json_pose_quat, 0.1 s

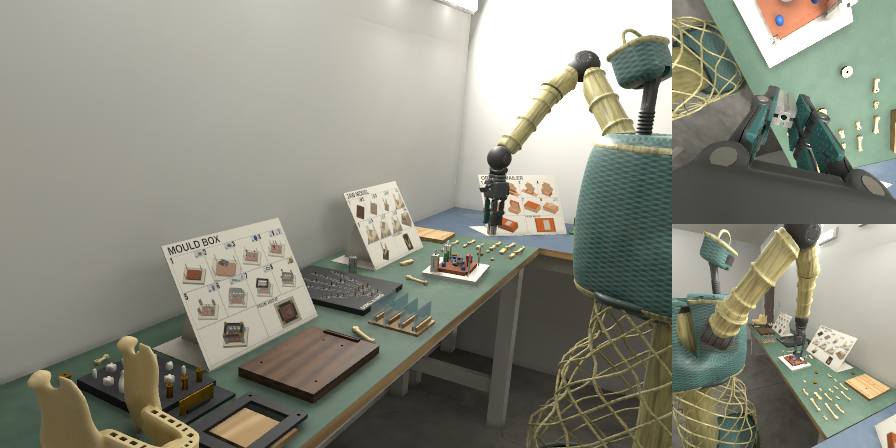R 532 -138 1041, 0 -1 -100, 84 -54 1, 24. Base. Camera -273 1917 1487, 58 -78 -22, -79 -61 4
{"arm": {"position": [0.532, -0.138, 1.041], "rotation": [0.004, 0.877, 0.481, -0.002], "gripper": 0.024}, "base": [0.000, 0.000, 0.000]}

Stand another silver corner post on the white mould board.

{"arm": {"position": [0.528, -0.090, 1.040], "rotation": [0.000, 0.834, 0.552, -0.003], "gripper": 0.000}, "base": [0.000, 0.000, 0.001]}
